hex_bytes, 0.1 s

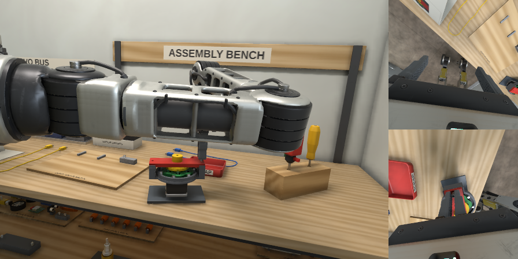R 30 205 630, 0 100 0, 10 0 -99, 8. L -585 38 687, 0 100 0, 97 0 25, 110. Base. Camera 1176, 1 22 98, 100 -5 0

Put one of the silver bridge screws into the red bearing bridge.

801800825800800800FFC800800800800800800000800800800
